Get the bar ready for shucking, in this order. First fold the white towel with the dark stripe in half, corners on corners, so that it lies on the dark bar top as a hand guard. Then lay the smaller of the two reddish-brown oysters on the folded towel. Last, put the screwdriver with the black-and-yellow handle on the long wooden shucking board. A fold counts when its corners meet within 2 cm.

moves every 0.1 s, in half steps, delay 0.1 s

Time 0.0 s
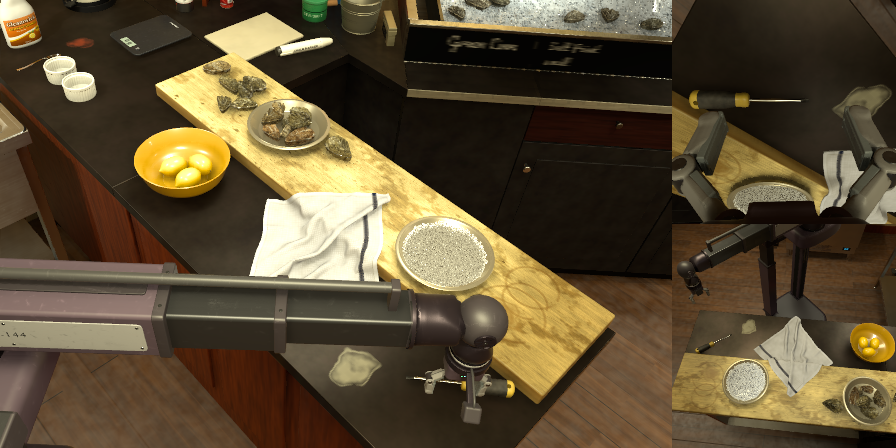C546 R564730383499600500400499506070e537680382

hold
R500500500500484500500
R500500500500458500500
R499500502500442500500
R499500502500440500500
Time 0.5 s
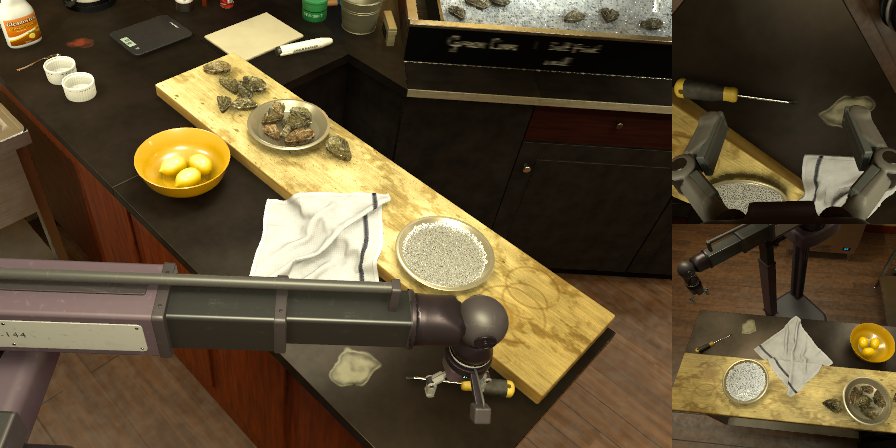C546 R563730383499600500401499485070e537680382

R498500509500452497500
R495500522499470494494
R487500541500480490500
R480498556500478484490
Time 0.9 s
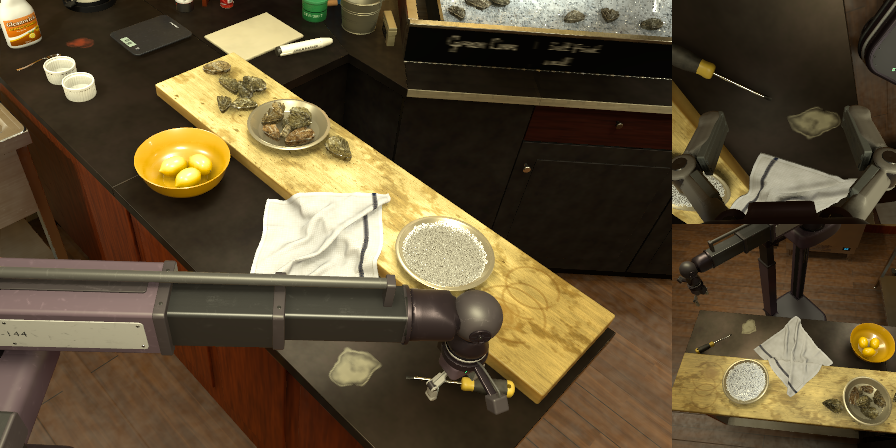C546 R562730387502600499411502455068e536680384

R478496565499474482500
R477496569499472482496
R478494572498470480500
R479494573496470479495
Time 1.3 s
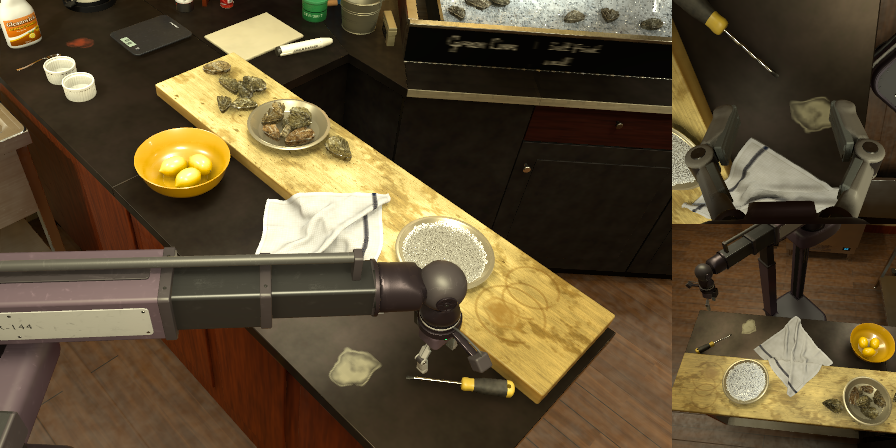C546 R557729401516599501422513438056e525680395

R478492575496472479500
R478490575496472479495
R475490572494472479500
R473488571492472481495
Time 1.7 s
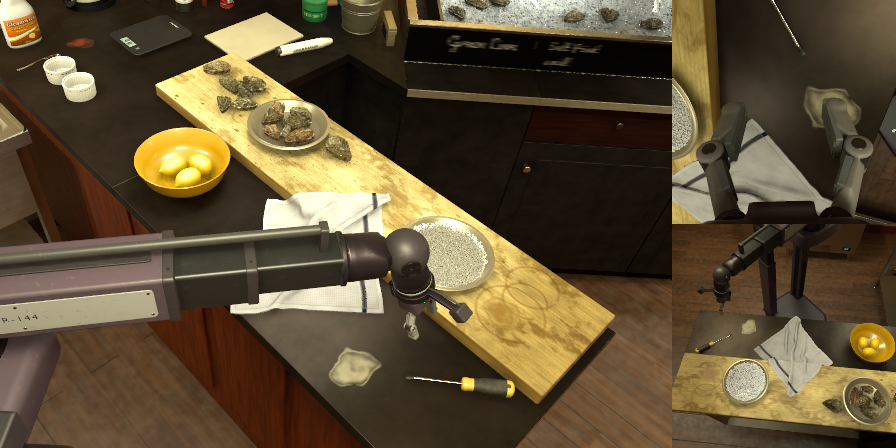C546 R552727418531595502441521422047e513680408

R475488570491472480500
R477486569491472480495
R478484572489474478500
R477484574489474478495
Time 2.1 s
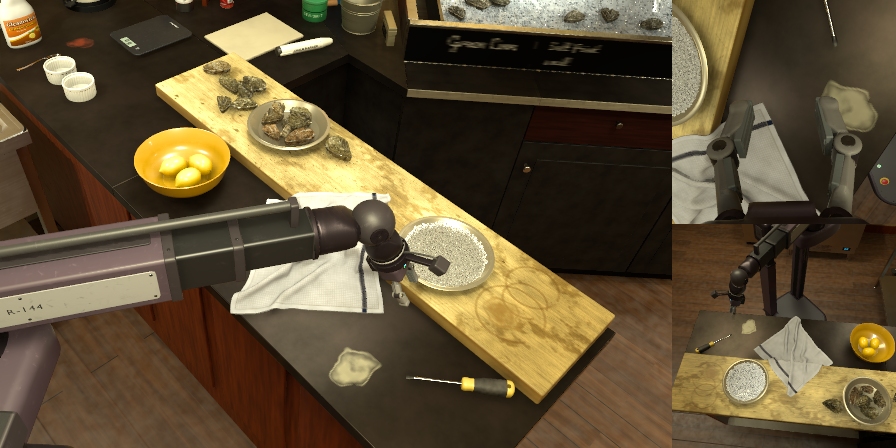C546 R546725433545589503462522410038e502680420

R477484574489474478500
R477482574486474479495
R478480575486476479500
R477478576485476477496
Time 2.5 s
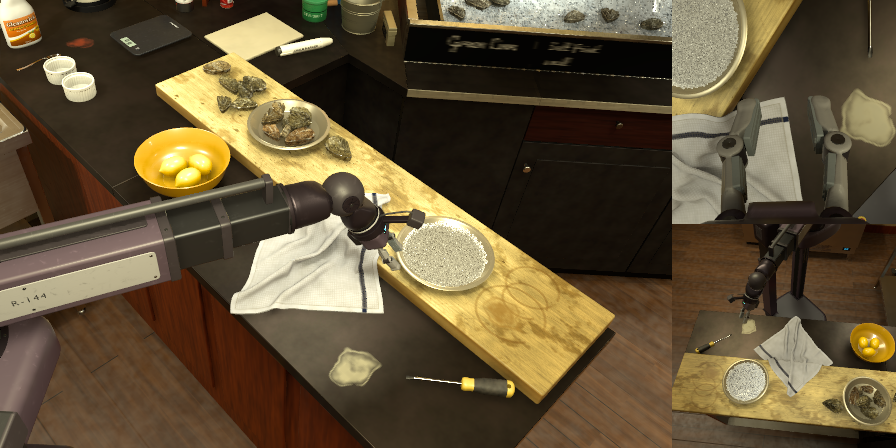C546 R541721449558581504484517403029e491680433

R478478572484478479500
R479480568485480480500
R483482556487482484500
R489486540490488490500
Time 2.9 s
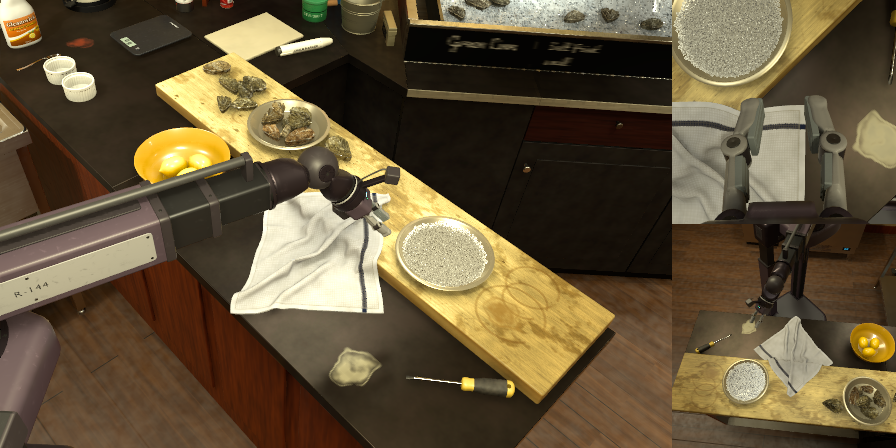C546 R536717465569572506502506400026e482680446

R494492523495494493500
R498498509498496496503
R500500503500498500503
R500500500500500500503
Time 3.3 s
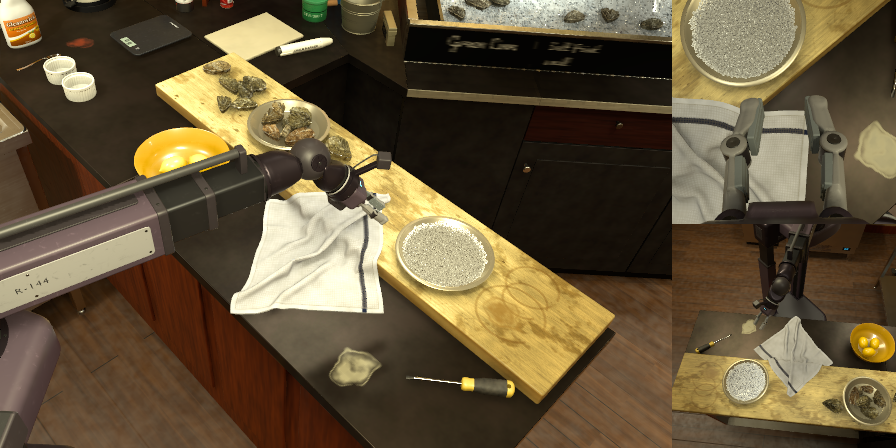C546 R535716469572569506507502400028e479680451

R500500500500500500495
hold
hold
hold
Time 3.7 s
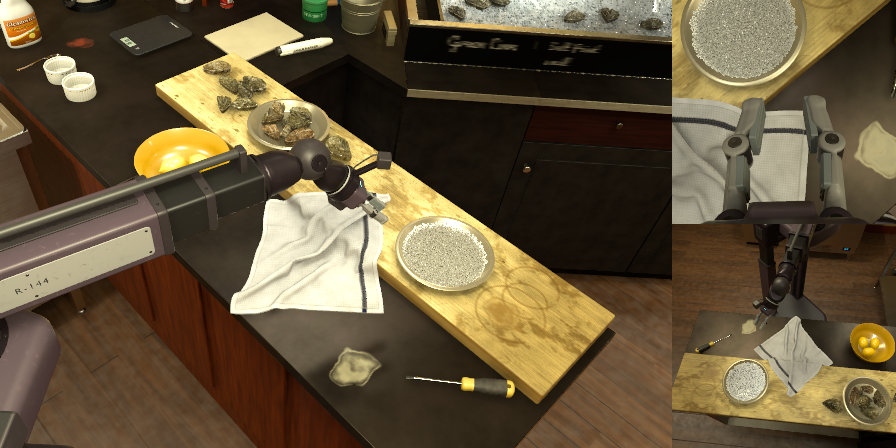C546 R535716469572569506507502400024e479680451

hold
R500502500
R500510500e500510500
R500520500e500520500
R500530500e500530500
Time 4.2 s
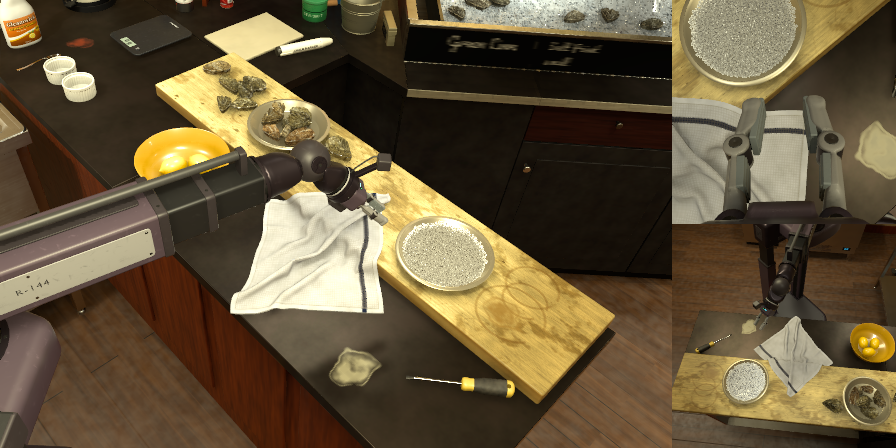C546 R535717469572569506507502400024e479681451

R500538500e500538500
R500546500e502542501
R500554500e504544501
R500556500e506544502
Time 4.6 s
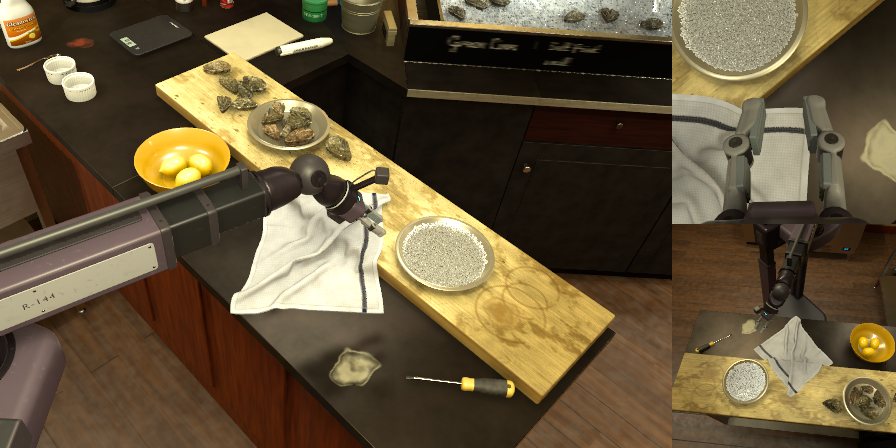C546 R535726469571570506507502400024e479689451

R500554500e503542503
R500550500e502542501
R500552500e502542501
R500552500e502542501
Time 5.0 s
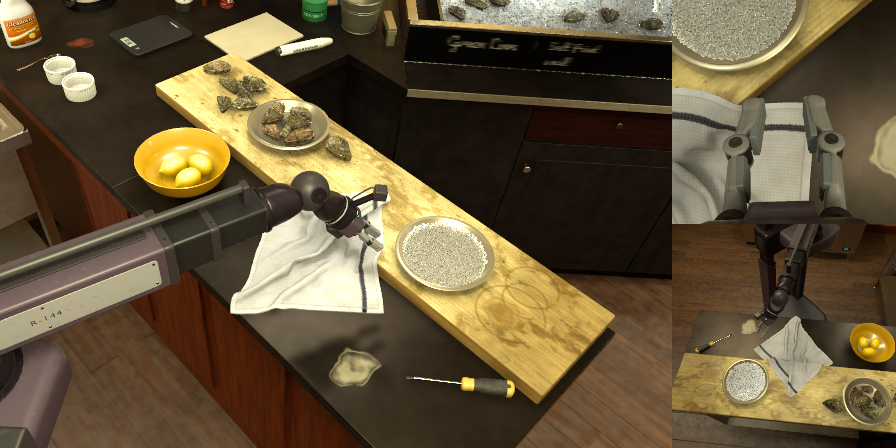C546 R535736469571571506507502400024e480699451

R502552501e502544501
R500550503e502542501
R499550502e499542502
R500550500e500542500
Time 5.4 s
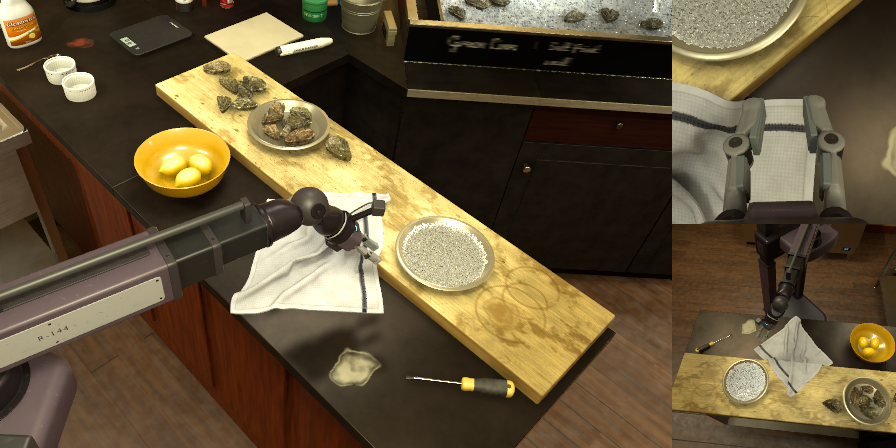C546 R535746469571571506507502400024e480709451

R500552500e502542501
R500552500e502544501
R500552500e500544500
R500552500e500544500
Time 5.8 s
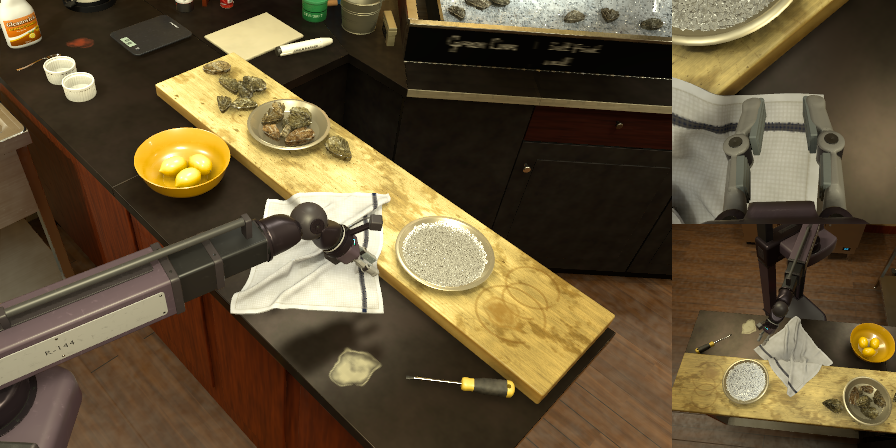C546 R535756469570571506507502400024e480719451

R500550500e500544500
R500552500e500544500
R500550500e502542501
R500548500e500542500
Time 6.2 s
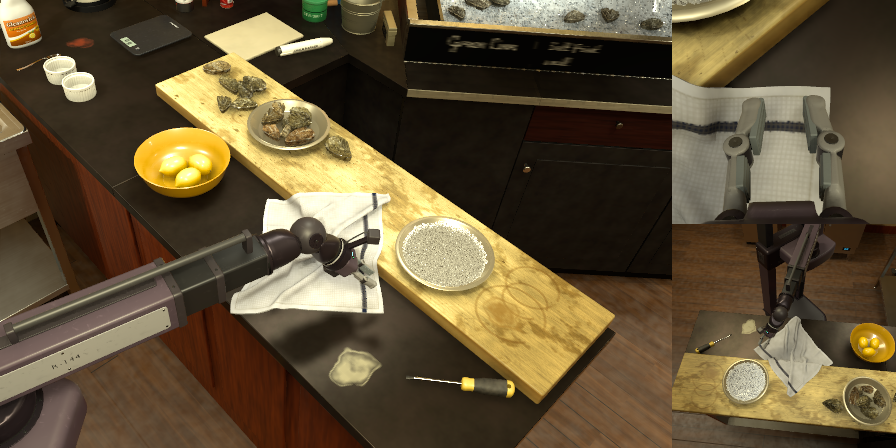C546 R535766469570571506507502400024e480729451

R500542500e497544500
R499534502e496538502
R499522502e497524500
R500508500
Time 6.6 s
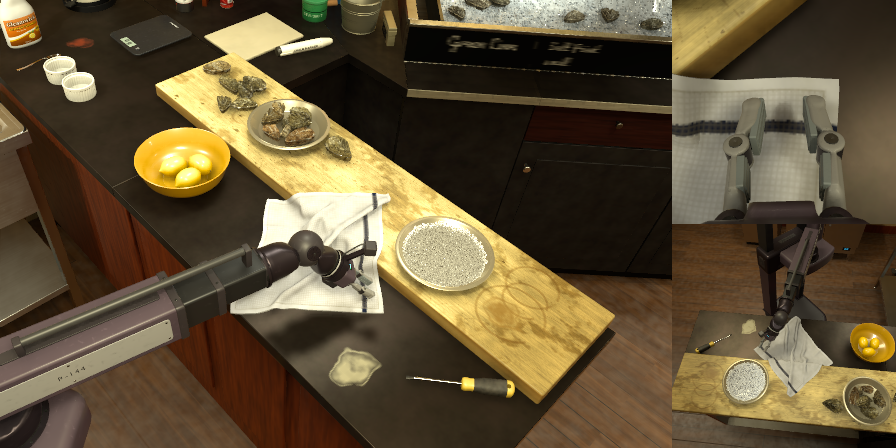C546 R535775469572569506507502400024e479739451

hold
hold
hold
R500506500499500504500
R500512500500500510500
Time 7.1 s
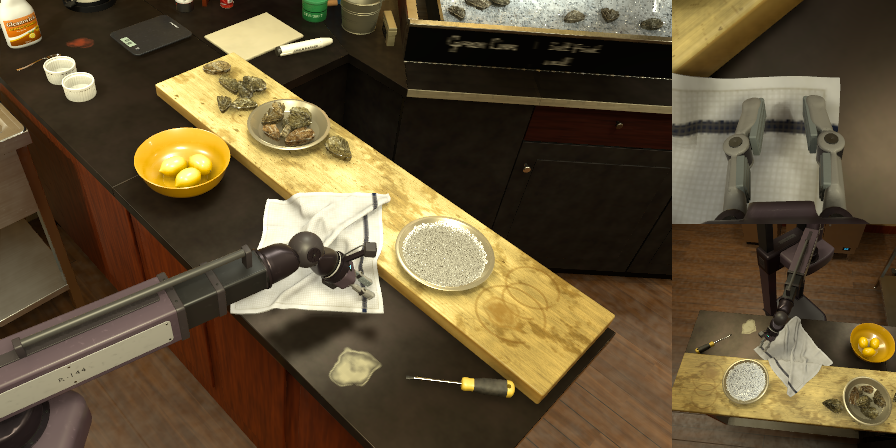C546 R535775469572569506507502400024e479740451

R500514500500500513500
R500516500497500513500
R499514502498500512500
R499512502500500510500
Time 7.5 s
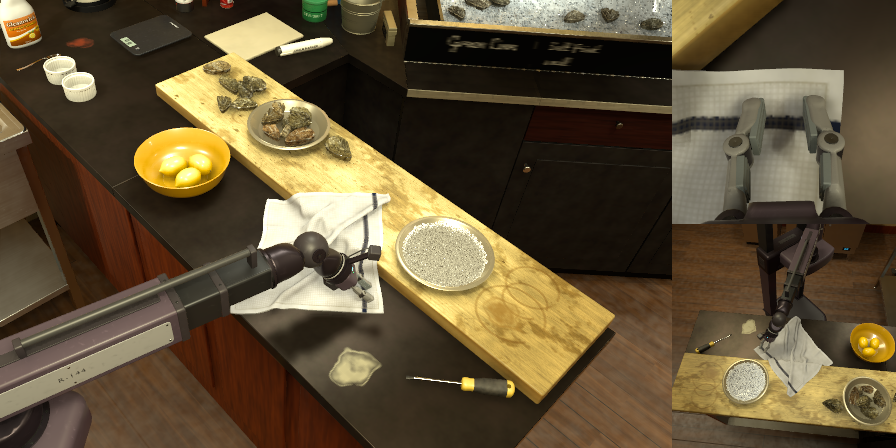C546 R535778469566575506507502400024e482740451

R498510499498500509500
R498508499498500509500
R500508500499500507500
R500508500499500507500
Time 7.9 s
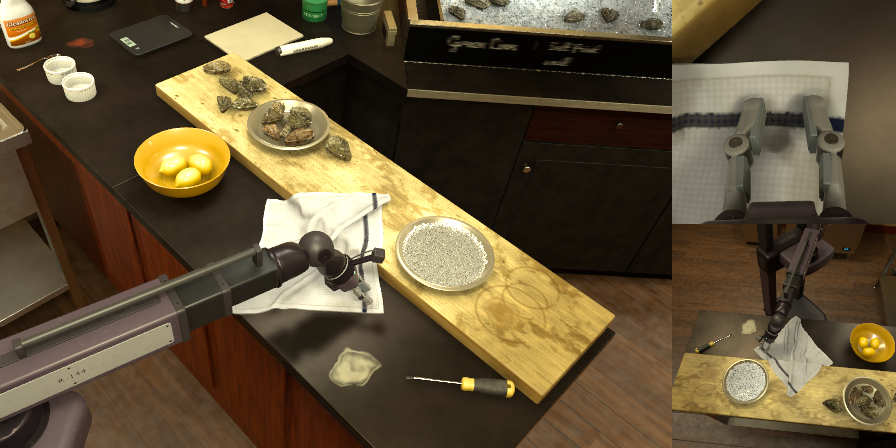C546 R534780469560580505507501400024e484740452

hold
R501502498
R511502493
R520502485
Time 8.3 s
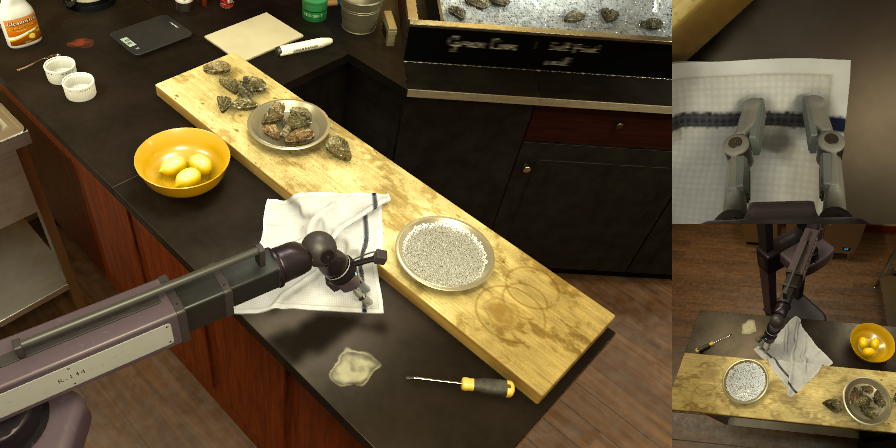C546 R534781469558582505507501400024e486740452

R524502480
R525502479
R526502477
R526502477
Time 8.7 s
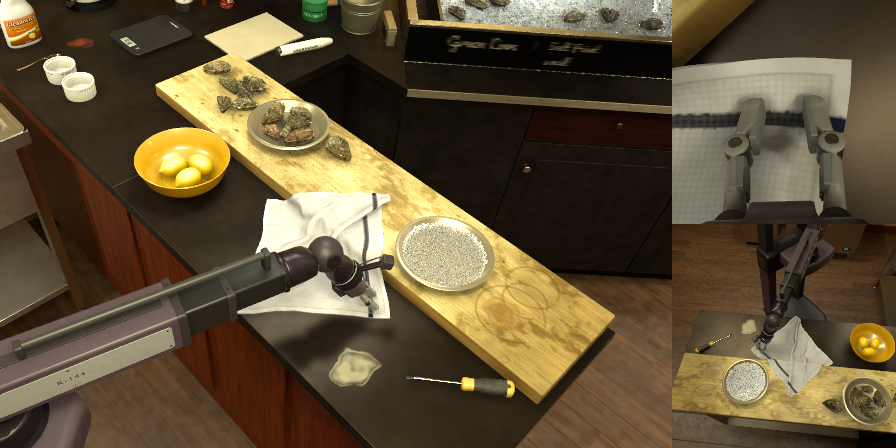C546 R538781465558582505507502400024e489740449

R525502479
R526502477
R525502479
R521502484
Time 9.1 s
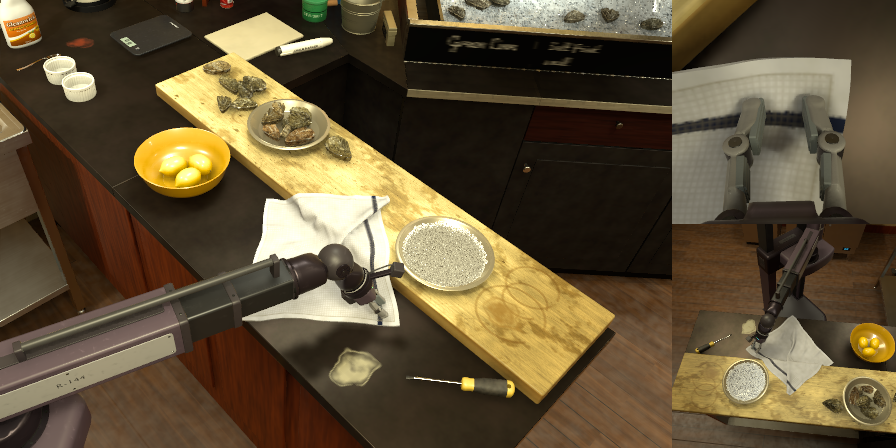C546 R543781460558582505507502400024e494740445

R515502491
R508500496498502499500
R504496498499502494500
R503488500500500487500
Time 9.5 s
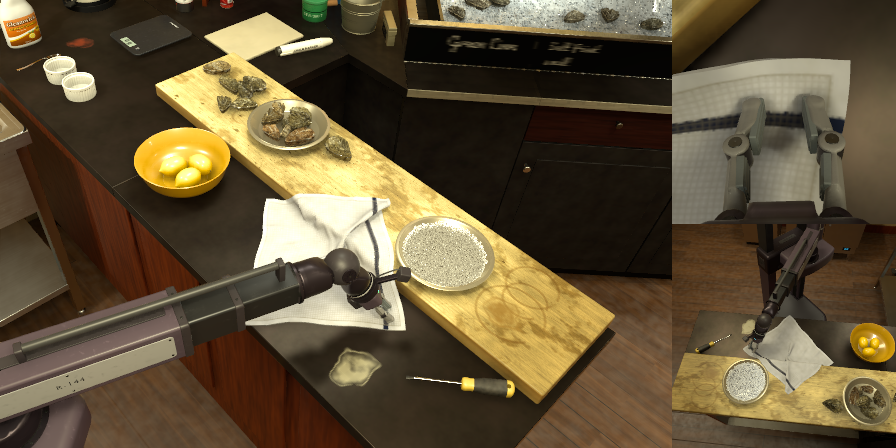C546 R546781458558581505507502400024e496740443

R500482500501500483500
R498478499502500481500
R498476499502500481500
R498476499501500480500
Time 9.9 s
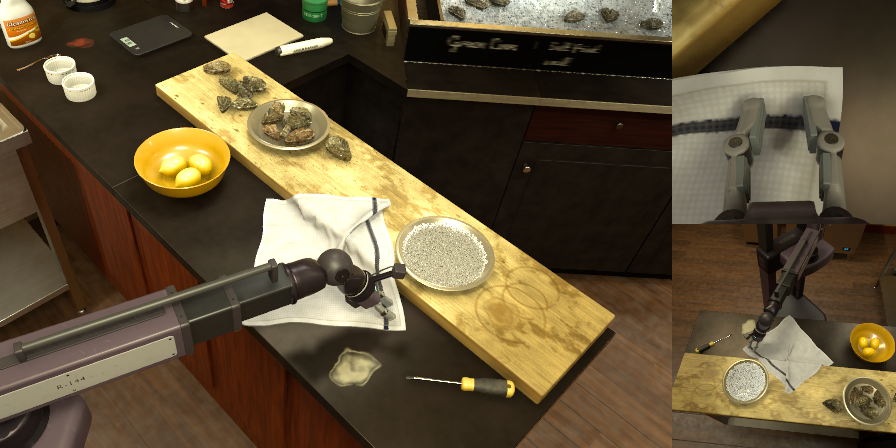C546 R546777458567574506507502400024e492740442

R497478500502500481500
R499482502501500486500
R500490500501500493500
R500496500
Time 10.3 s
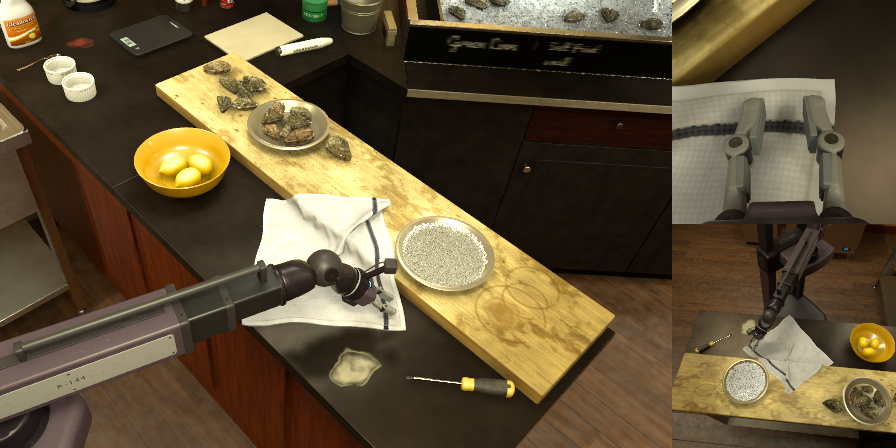C546 R546773458576565507507502400024e487740441

hold
hold
R499494502
R499480502e499482502
R500466500e500466500
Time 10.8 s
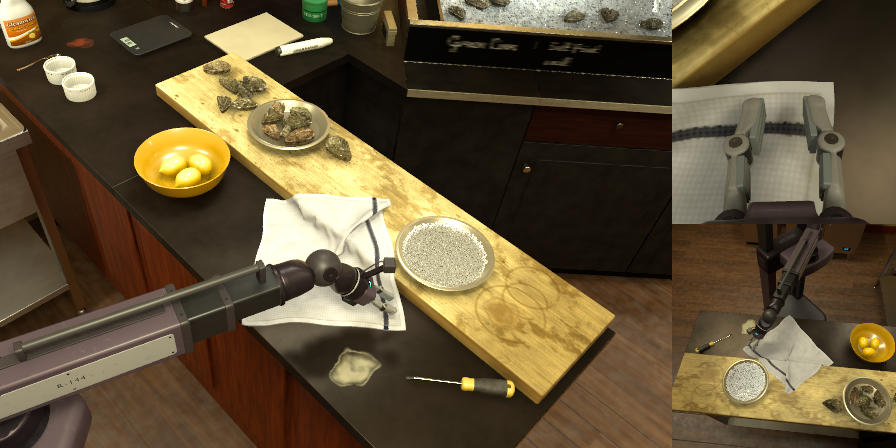C546 R546772458576564507507502400024e487739441

R500458500e500460500
R500460500e500460500
R500470500e500472500
hold
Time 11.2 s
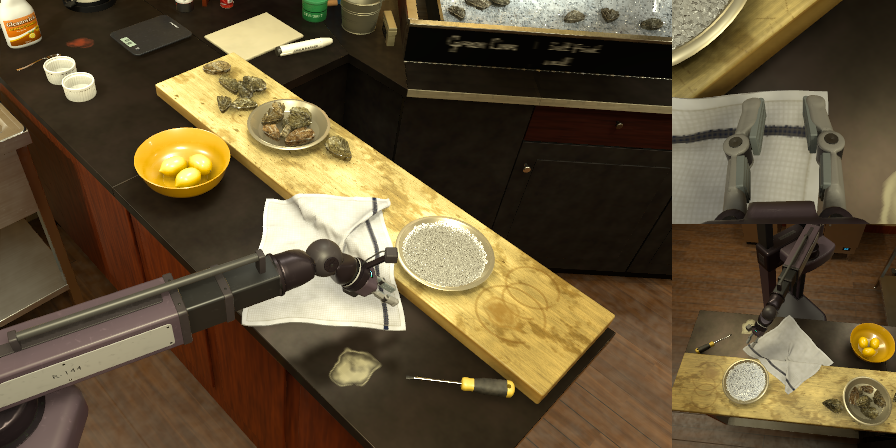C546 R546764458576565507507502400024e487731441

hold
hold
hold
R496498520500500497500
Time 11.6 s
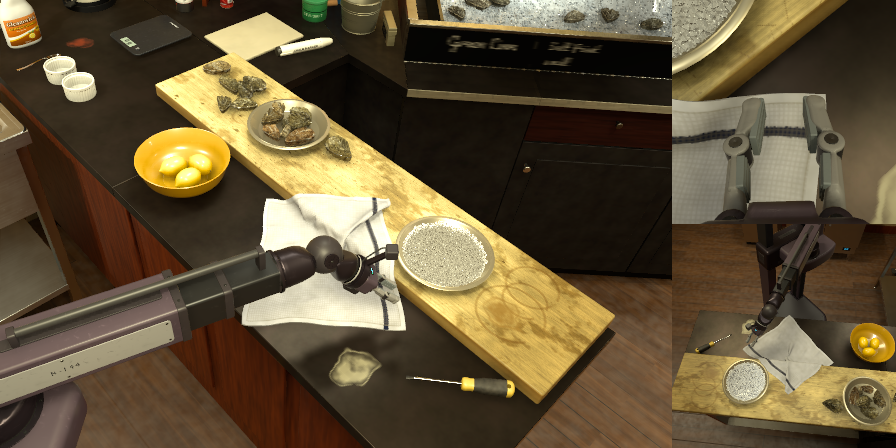C546 R546763458576565507507502400024e487730441

R492496542
R484494567501500496500
R479492586501500493500
R479490593501500493500
